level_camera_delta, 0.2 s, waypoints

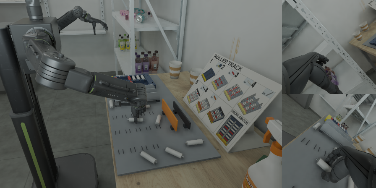R -23 516 747, 0 100 0, 2 0 100, 31, tips 12 18 104, 20 61 105, 5 61 105, -8 34 55, -18 33 50. L -301 260 1517, 30 95 9, -91 31 -27, 81, tips 13 10 103, 18 -89 104, 3 -90 105, -11 -90 102, -24 -88 86. Base. Camera 541, 0 46 89, 100 0 0

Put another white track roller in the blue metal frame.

R500501500500500500493t500505500i500494500m500495500r500500500l500500500 Lt500500500 B500500500
